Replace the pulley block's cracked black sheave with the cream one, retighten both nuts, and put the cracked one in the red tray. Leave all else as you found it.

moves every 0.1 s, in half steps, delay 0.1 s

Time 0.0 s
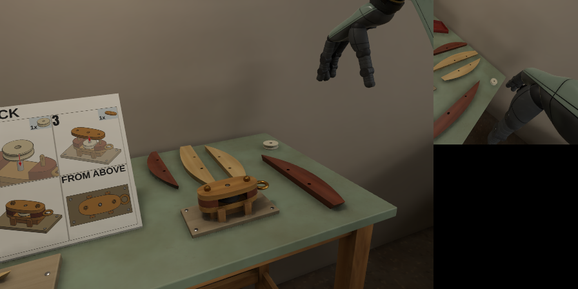C521 R574528424500600500456500590115t519487648i527625649m505626650r484626645e605531340

hold
R500494500
R500480500e500482500
R500464500e500464500
R500456500e500456500
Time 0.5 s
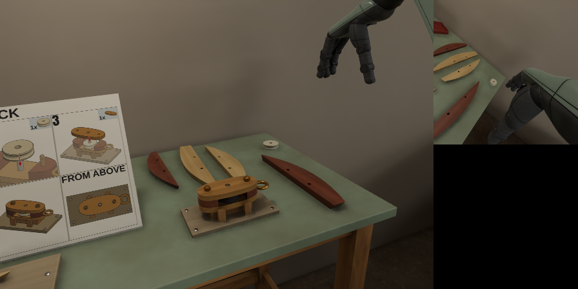C521 R574524424500600500456500590115t519487648i527625649m505626650r484626645e605527340

R501458497e500458500
R500466500e501464497
R500484500e501480497
hold
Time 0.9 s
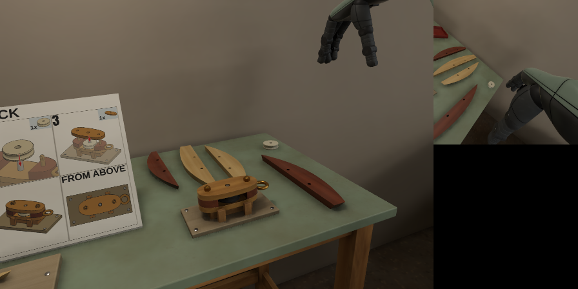C521 R574517424500600500456500590115t519487648i527625649m505626650r484626645e605521340

hold
hold
hold
hold
Ri499500500m500497500
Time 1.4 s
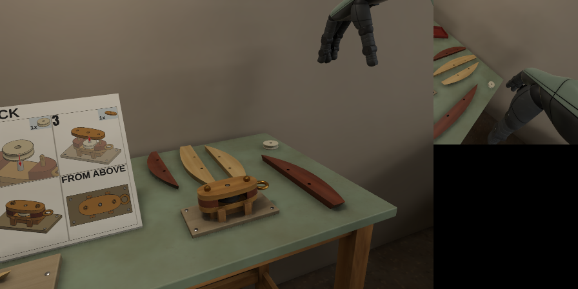C521 R574517424500600500456500590115t519487648i527625649m505626650r484626645e605520340

Ri497500500m500477497r500485501
Ri495500500m501444479r500454492
Ri494500499m502435451r502428461
Rm502455447r503441442
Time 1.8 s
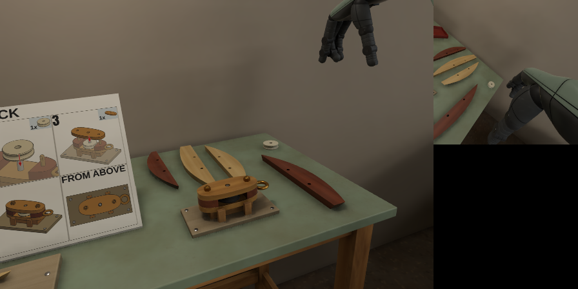C521 R574517424500600500456500590097t519487648i523624649m506582638r484592642e605520340

Rm502483463r503472449
Rm501497486
Rm500499495r500499492
Rr500500495
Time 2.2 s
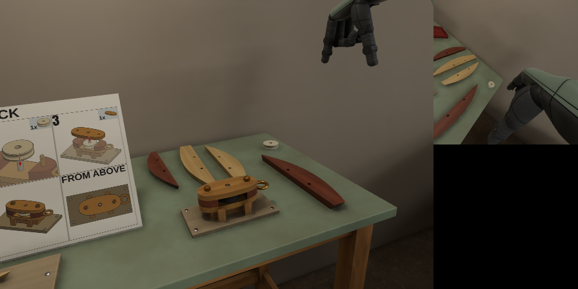C521 R574517424500600500456500590080t520487647i520620650m508553591r487548584e605520340

Rm500500499 B500500503
Rr500501497 B501500509
B503500518
B504500527
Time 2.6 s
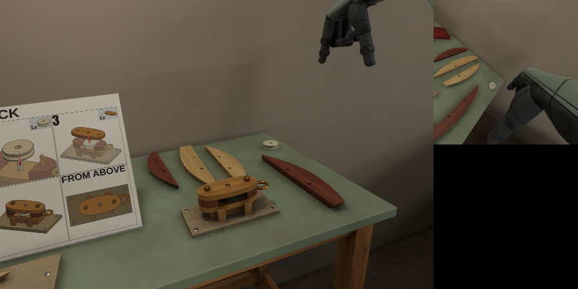C521 R571517423500600500454500589080t520487647i520620650m508552590r487548580e604520340

R496500500 B505500535
B506500542
B507500548
R499500498 B507500554
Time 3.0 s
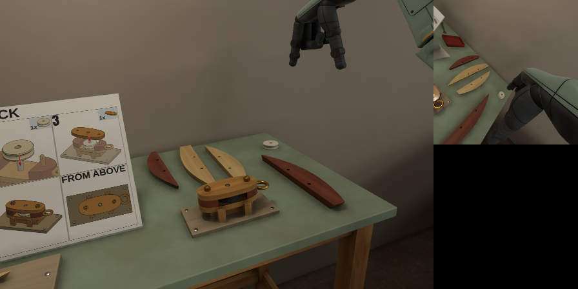C521 R551517418500600500445500583080t520487647i520620650m508552590r487548580e594520339

R497500499 B508500559
B509501562
B509501564
B509501564
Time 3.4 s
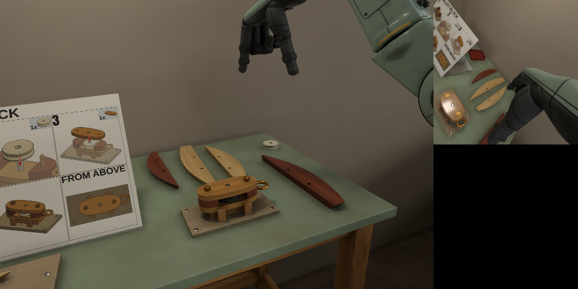C521 R520517403500600500430500572080t520487647i520620650m508552590r487548580e578520334

B509501564
B509501564
B509501561
B508501557
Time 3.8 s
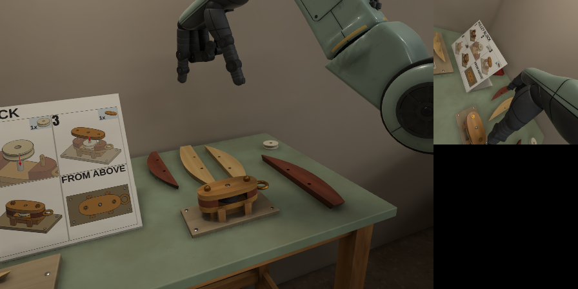C521 R490517382500600500417500556080t520487647i520620650m508552590r487548580e561520326

B507501553
B507500548
B506500541
R501500502 B505500534
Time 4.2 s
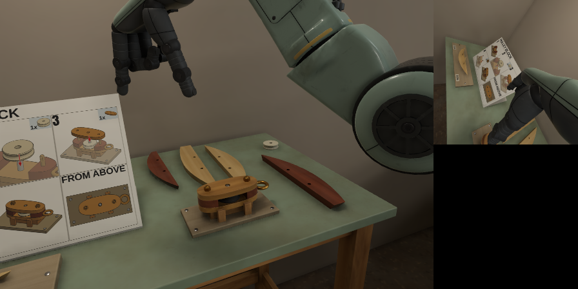C521 R470517362500600500410500543080t520487647i520620650m508552590r487548580e548520316

B504500527
B502500519
R503500501 B501500510
R504498502
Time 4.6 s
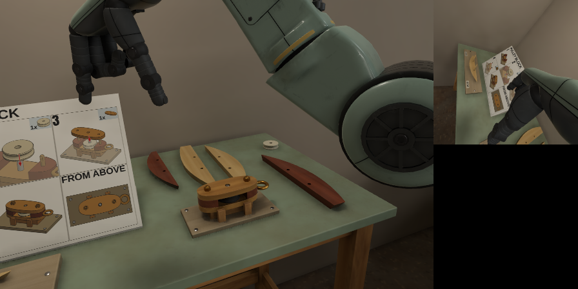C521 R462517351500600500407500536080t520487647i520620650m508552590r487548580e542520311

hold
R501500502
hold
hold
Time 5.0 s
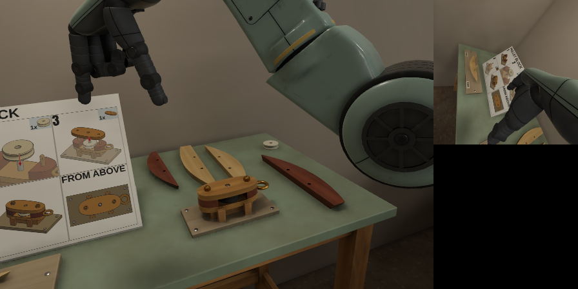C521 R462517351500600500407500536080t520487647i520620650m508552590r487548580e542520311

hold
R512510509500508500500t500503501i499498500
R524522518500516500500t500507501i499495500
R534532524500524500500t500510501i499493500
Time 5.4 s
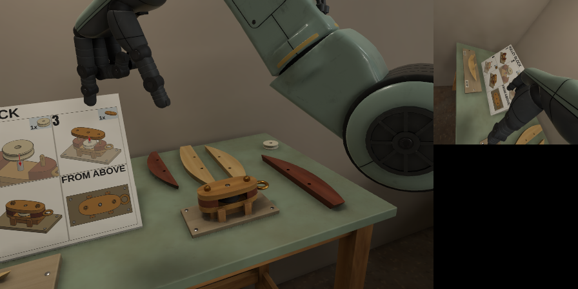C521 R464518353500600500408500540077t520488648i520616651m508552590r487548580e543521310

R540538526500530500500t500510500i500496498
R542540529500536500500t500510500
R542540529500540500500t500510500i500496499
R542538529502542499500t500510500i500493500
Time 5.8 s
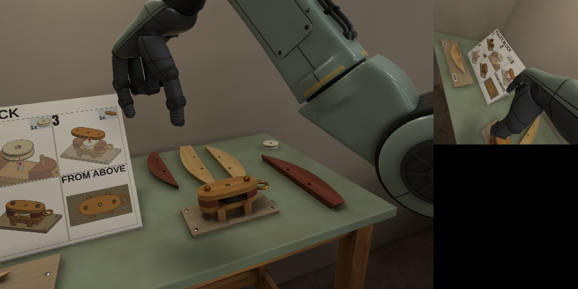C521 R473527359500600499421500561060t520502649i520609650m508552590r487548580e550527308

R541538527502542499500t500510496i500490496
R538536527502542499500t500511489i500490490
R538536527502544499500t501510484i501490485
R538536527500544500500i502491485
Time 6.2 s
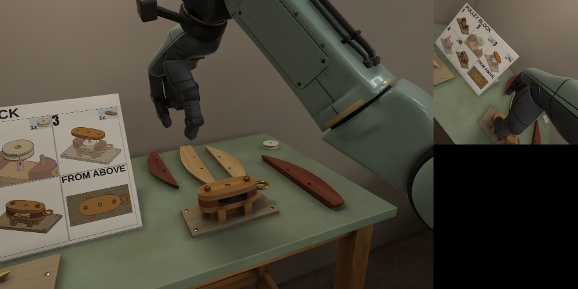C521 R482535365499600500445500583039t520516642i520596643m508552590r487548580e555532304

R538536527499544498500t502506490i503491490
R538536527501544497500t502508495i502491496
R538536527502542499500t501510497i501490499
R538536527502542499500t500509499i500495500
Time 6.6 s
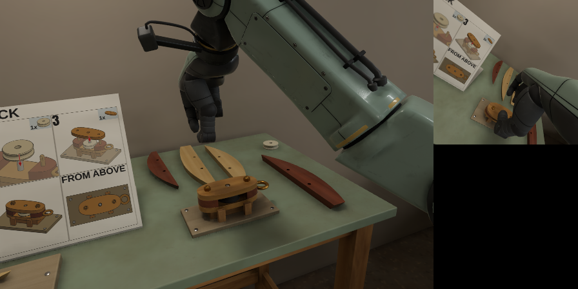C521 R490543371499600499476500597024t522525629i523584630m508552590r487548580e559534301

R538536527501544497500i501495500
R539538528501544497500t500504500i500496500
R539538528500542500500t500501500i500499500
R542540529500540500500t501501498i501495498m500500498r500500498
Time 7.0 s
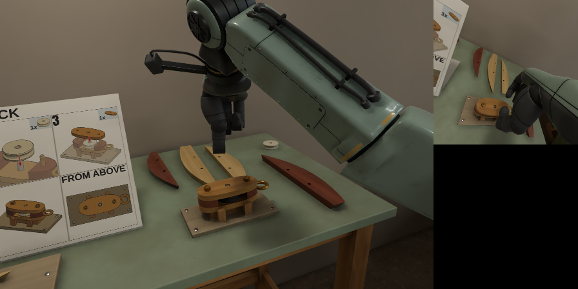C521 R499551378500600500509500600012t522533629i523577630m508552590r487548580e560535301

R545538530502538499500t500498500i500499500m500500501r500499500
R541536527502532499500t500502500m500500501r500500501
R533532522500526500500t500502500i500498500m500500501r500500501
R526524517499520498500t500508497i501493497m500500497r500501497
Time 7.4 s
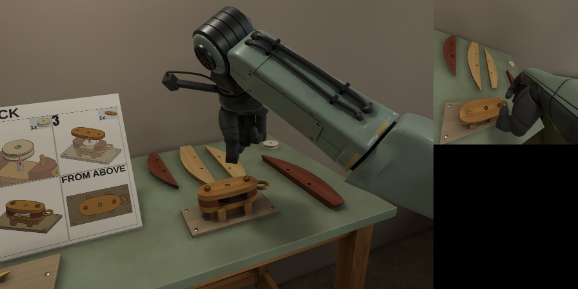C521 R509561384499600500537500593011t523535628i524576630m508552590r487548580e563535303

R520516514501512497500t500501500i500500501m500501500r500500499
R508508507502506499500t500500501i500503501m500500501r500500501
R503504501i499504502
Rr500500501
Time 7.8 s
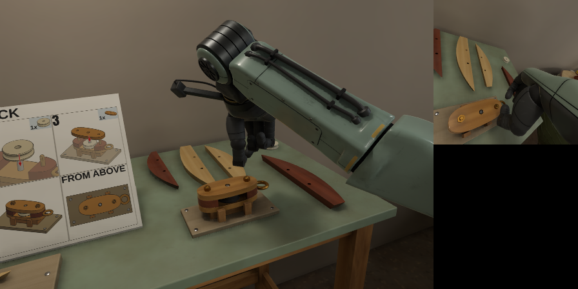C521 R512563386500600500543500590008t523537628i524575630m508553590r487548579e563535303

hold
R500502500500496500500
R501524506500486500500
R504544511500476500500
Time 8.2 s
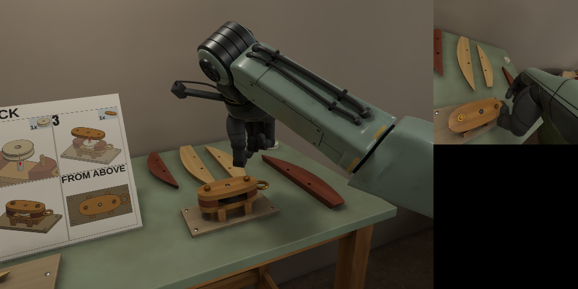C521 R512564386500600500541500591009t523537629i523576631m508552590r487548580e563535303

R505546509500476500500
R503540505501482502500
R501534502501490502500
R500526500
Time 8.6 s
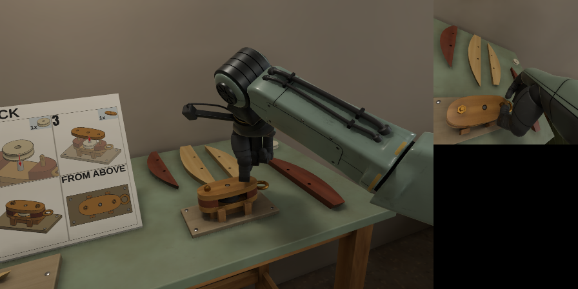C521 R512573388500600500526500597009t523537629i523576631m508552590r487548580e568538301

R500514500
hold
hold
Rt500502500i500499500
Rt500505500i501495500
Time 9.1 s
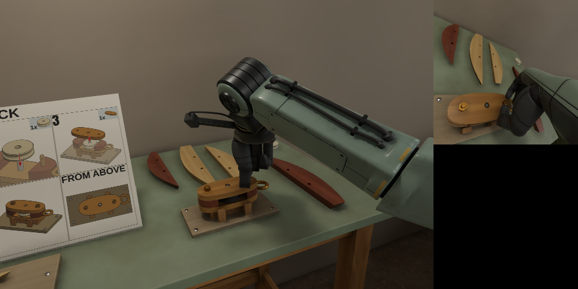C521 R512576388500600500526500597008t523537629i524576630m508552590r487548580e569539300

hold
hold
Rt500497500i500496501
Ri500496501
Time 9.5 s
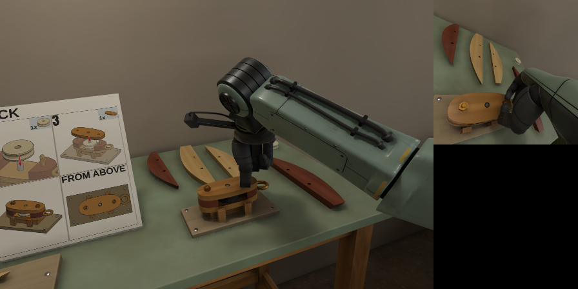C521 R512576388500600500526500597002t523540629i525570630m508552590r487548580e569539300

R500500500500494500500i500496501
R500500500499472498500t499500500i499500500
R501498502499450498500t500508497i501495496m500500498r500500498
R499498503500438500500t501514494i502489493m500499496r500500496
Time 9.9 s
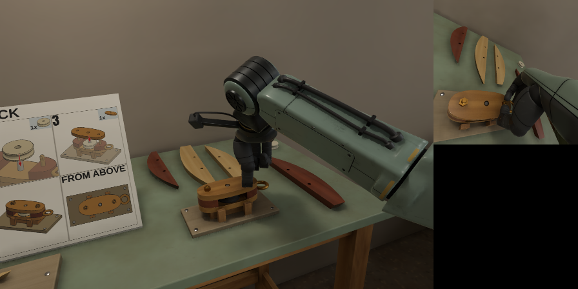C521 R512576388500600500511500599004t522538629i524568631m508552590r487548580e571539299

R499498503501434502500t502518491i503484490
R498498501501432502500t502516492i503486492m500500496r500500496
R498498501501434502500t503518492i503484491m500500496r500500497
R497500502500434500500t503517491m500500496r500500497
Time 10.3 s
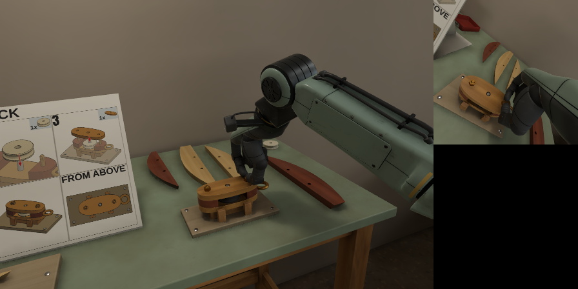C521 R512575389500600500456500590000t522541628i525567630m508552584r487548574e579542298

R498500501500436500500i503483490m500500496r500501497
R498500501499438503500i503483490m500500496r500501497
R498500501499458503500
R500500500500482500500m500500497r500501497
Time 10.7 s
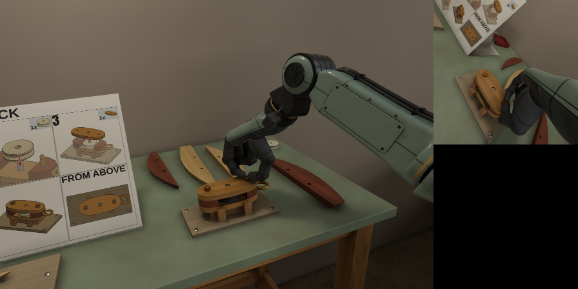C521 R511575389500600500424500565000t522541629i526567630m508552580r487549571e580541302

hold
Rm500501498r500501498
Rt503516492i503485491r500501499
Rt501507496i501493496
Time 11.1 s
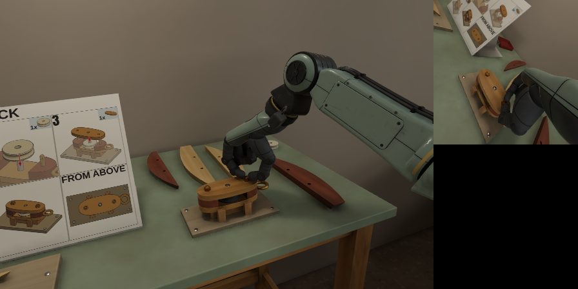C521 R511575389500600500422500562000t522541629i525567631m508552577r487551568e580540303

Rt500499500i501500500m500499501r500499501
Ri500501500r500499501
Rt500499500
Rt500498500i500502500
Rt500497500i500503500
Rt500494500i499508500m500500502r500500502
Rt500496500m500500506r500499506
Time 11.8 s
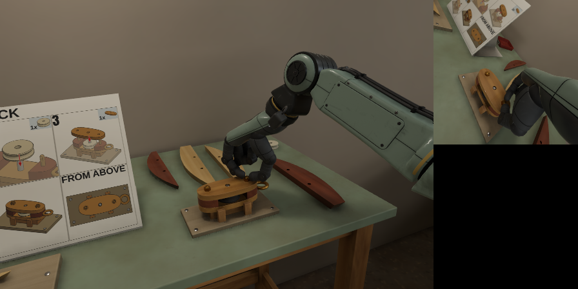C521 R512575389500600500422500562003t522539629i525569630m508552578r487550569e580540303

Rt500499500m500500507r500499507
R499500498m500500508r500499507
R495500491m500501506
R487500482r500500503
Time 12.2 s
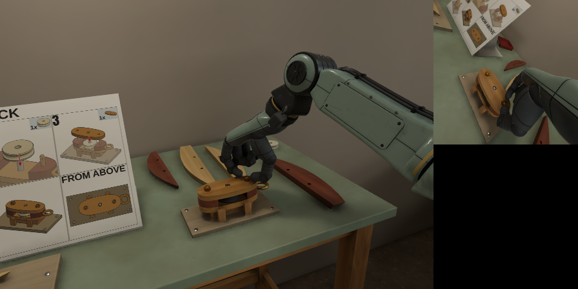C521 R512575389500600500422500562009t522536629i524576631m508551585r487549576e580540303

R481500488m500501502
R480498505r500500501
R491498517
R507500517
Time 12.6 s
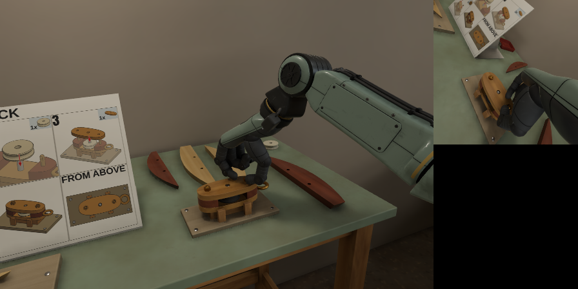C521 R508575388500600500422500562009t522536629i524576631m508552589r487549579e579540303

R515500519t499501500
R517502522
R528502514t494502500
R545502498
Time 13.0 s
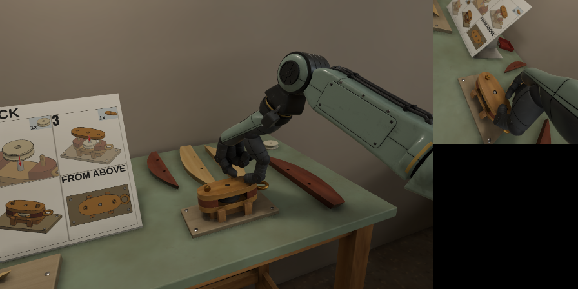C521 R509575390500600500422500562011t528534629i524576631m508552589r487549579e579540304

R530502483t497502499
R502500478t500500499
R485498478t501500500
R482502476
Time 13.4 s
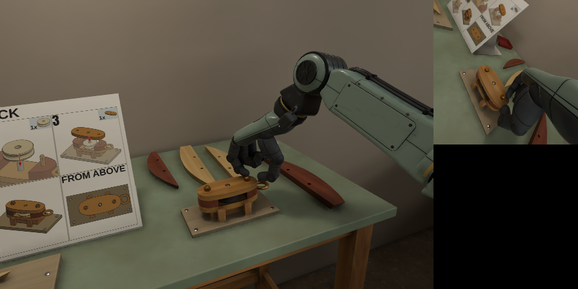C521 R515575389500600500422499563009t521537628i523578631m508552589r487549579e582541301

R474502491i501496499
R462502510
R472500520
R500500521i499500500
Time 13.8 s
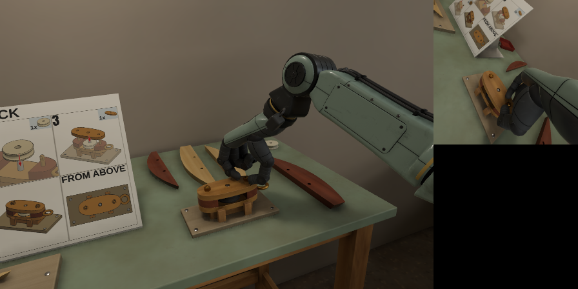C521 R509575387500600500422500562008t522537629i524576631m508552589r487549579e580541302

R515500519t499500500
R517500522i500501500
R528500514t494501499
R542500497t493503498
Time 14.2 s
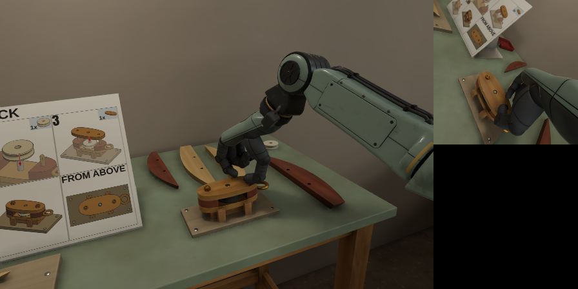C521 R509575390500600500422500562012t527534630i523576631m508552589r487549579e579540304

R529502482
R502500478t501500500
R486500480
R483502478
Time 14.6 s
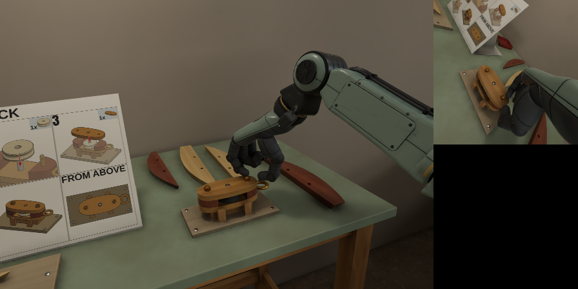C521 R515575389500600501422499563010t521536628i523578631m508553589r487549579e582541301

R474504491i500496499
R462504510i500496499
R472498520
R500498521i500501500
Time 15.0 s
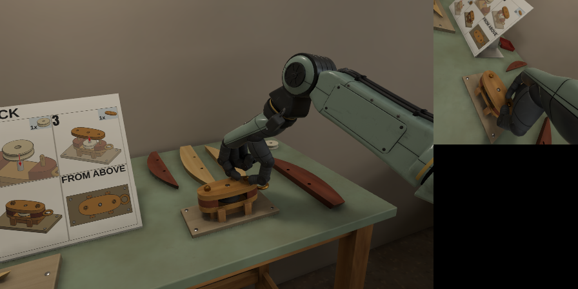C521 R509575387500600500422500562009t522536629i524576631m508553589r487549579e580541302

R515500519i500501500
R517500522t497502500
R528500514t494502499
R539500496t494504498
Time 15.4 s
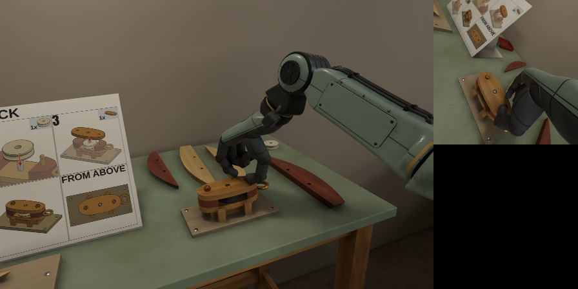C521 R510575390500600500422500562012t527534630i524576630m508553589r487549579e579540304

R528504480t498502499
R502500478t501500500
R486498480
R483502478
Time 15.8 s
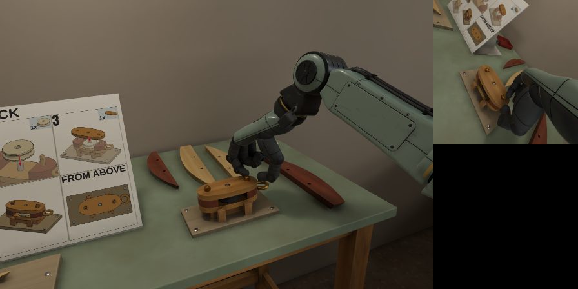C521 R515575389500600500422499563009t521537628i523578631m508553589r487549579e582541301

R474504491i500496499
R462504510i501496499
R472498520i500498500
R500498521i500501500
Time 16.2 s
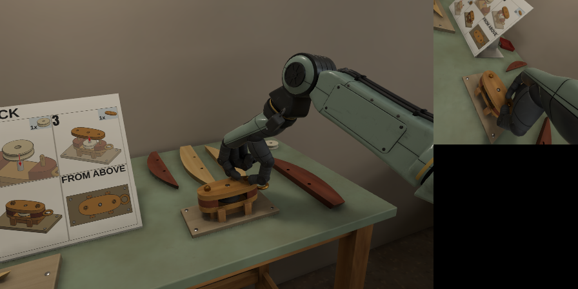C521 R508575388500600500422500562008t522537628i524575630m508553589r487549579e579540303

R515500519i500501500
R517500522
R513500523t494502500
Rt493504499
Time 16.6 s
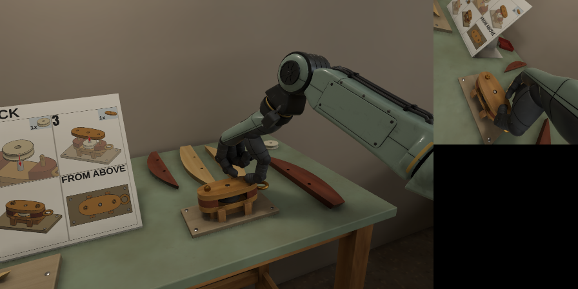C521 R509575390500600500422500562012t527534630i524576630m508553589r487549579e579540304

Rt495504498
hold
Rt500505498
hold
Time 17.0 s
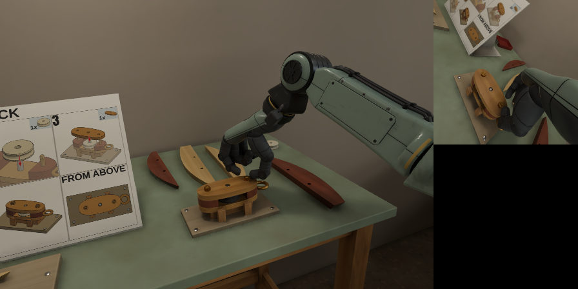C521 R511575392500600500422500562011t519535629i524576630m508553589r487549579e579539305

hold
R511500491t503505498
R530498481
R527500475t503501500
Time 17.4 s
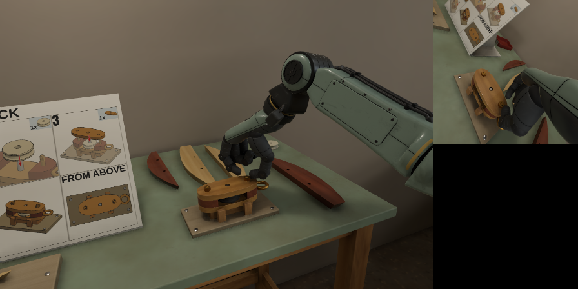C521 R512575391500600500422500562007t521539628i524576630m508553589r487549579e581541303

R507500480t502498501
R490500483t501497501
R486502480i500497499
R477504488
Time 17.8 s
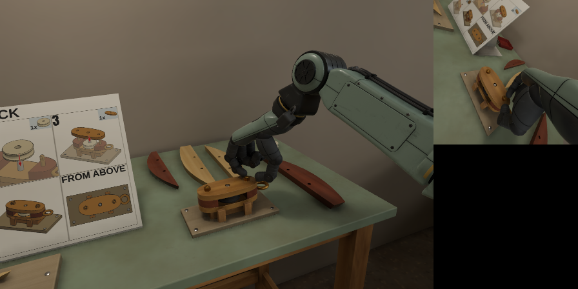C521 R514575388500600501422499563009t523538628i523579631m508553589r487549579e582541301

R463504507i501496499
R471500521i500498500
R496498521
R513500518i500501500
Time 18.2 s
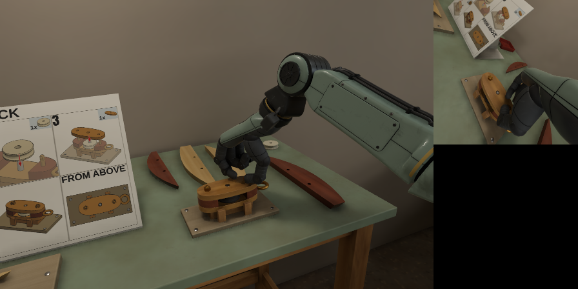C521 R508575388500600500422500562009t523536628i524576630m508553589r487549579e579540303

R516500523t497501500
R527500515t494502500
R540502498t493504499
R531504482
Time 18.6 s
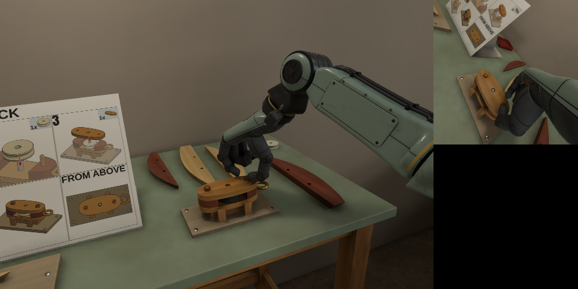C521 R511575391500600500422500562010t523535629i524576630m508553589r487549579e580540304

R504500479t501500500
R488498479
R484502477i500498500
R475502489i500496499
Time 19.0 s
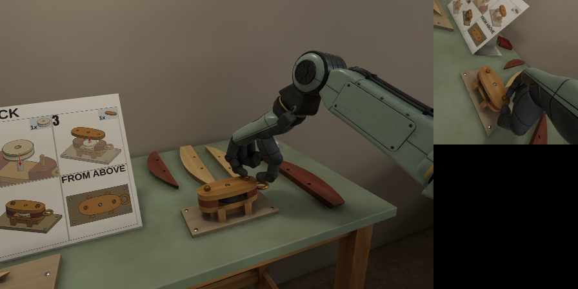C521 R514575388500600500422499563010t522537629i523579631m508553589r487549579e582541301

R461502508i501495499
R470500519
R497500520i500499500
R514500520i500501500
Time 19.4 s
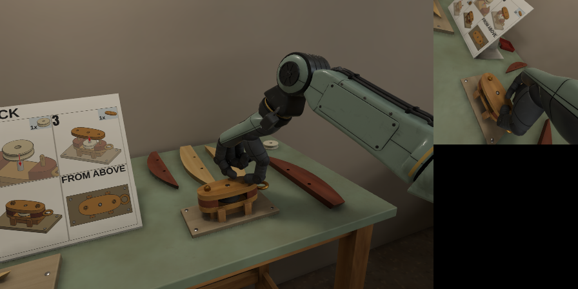C521 R508575388500600500422500562009t523536629i524575630m508553589r487549579e579540303

R516500523
R527500515t495502499
R542500497t494504498
R531502482
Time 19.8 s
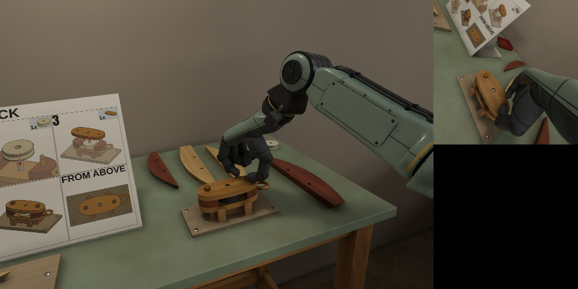C521 R512575391500600500422500562009t523536629i524576630m508553589r487549579e581541303

R504500479t499500500
R488498479t501499500
R484502477
R475504489i500496499
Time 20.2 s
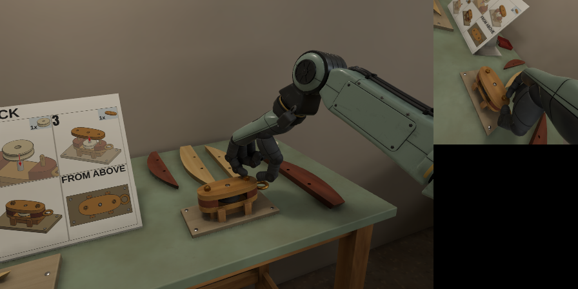C521 R514575388500600500422499563010t521537628i523579631m508553589r487549579e582541301

R461504508
R468498520
R496498521
R514500520t500501500
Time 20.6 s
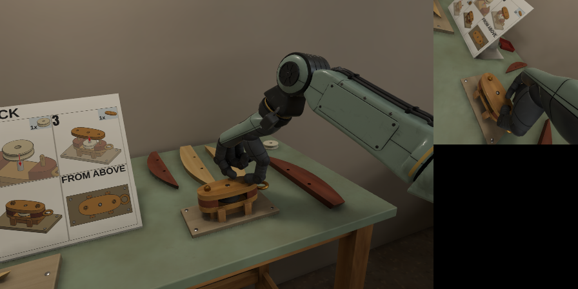C521 R508575388500600500422500562010t523536628i523576631m508553589r487549579e579540303

R517500522t497502500i500501500
R528502514
R543502499t493504499
R532502484t496503499
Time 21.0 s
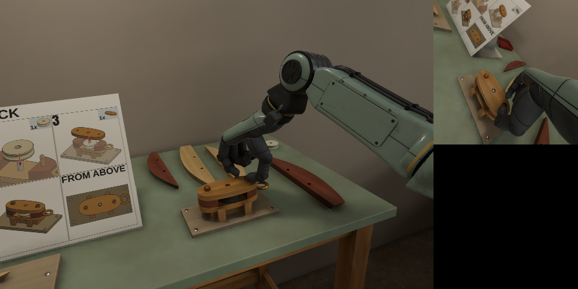C521 R512575391500600500422500562010t522536629i524577631m508553589r487549579e581541303

R506500478t500501500
R488498479t501499500
R484502477i501498499
R474502487i501495499
